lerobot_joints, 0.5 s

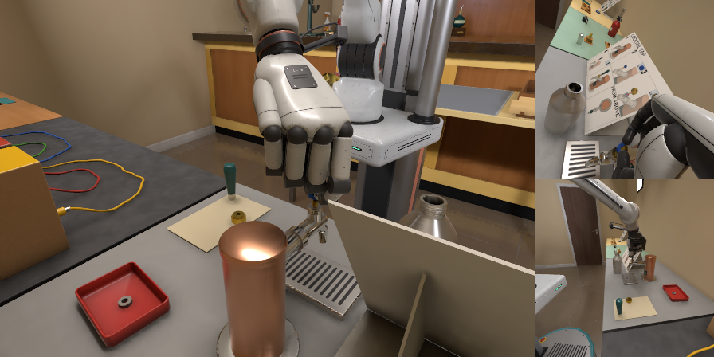R joints -23 22 98 30 47 -87, 587 350 178, 0 0 -100, 34 94 0, 3, tips 24 49 155, 26 83 157, 9 64 91, -14 60 82, -31 58 74. Torso joints 530. Base. Camera 888 642 415, -54 -71 -45, -79 61 -2
{"j1.pos": -23.4, "j2.pos": 22.3, "j3.pos": 97.9, "j4.pos": 30.0, "j5.pos": 47.2, "j6.pos": -87.1, "grip.pos": 2, "thumb_x.pos": 24.4, "thumb_y.pos": 48.9, "thumb_z.pos": 154.6, "index_x.pos": 25.7, "index_y.pos": 82.9, "index_z.pos": 156.8, "middle_x.pos": 9.3, "middle_y.pos": 63.7, "middle_z.pos": 91.1, "ring_x.pos": -14.1, "ring_y.pos": 59.9, "ring_z.pos": 81.6, "little_x.pos": -30.7, "little_y.pos": 58.5, "little_z.pos": 74.1, "t1.pos": 530.0, "forward.pos": 0.0, "left.pos": 0.0, "turn_left.pos": 0.0}

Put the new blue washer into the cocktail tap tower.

{"j1.pos": -23.3, "j2.pos": 23.4, "j3.pos": 99.1, "j4.pos": 32.5, "j5.pos": 45.1, "j6.pos": -89.1, "grip.pos": 0, "thumb_x.pos": 24.7, "thumb_y.pos": 52.7, "thumb_z.pos": 153.0, "index_x.pos": 25.9, "index_y.pos": 79.3, "index_z.pos": 155.2, "middle_x.pos": 9.3, "middle_y.pos": 63.7, "middle_z.pos": 91.0, "ring_x.pos": -14.3, "ring_y.pos": 60.2, "ring_z.pos": 81.2, "little_x.pos": -30.0, "little_y.pos": 58.0, "little_z.pos": 74.6, "t1.pos": 530.0, "forward.pos": -0.1, "left.pos": -0.1, "turn_left.pos": 0.0}
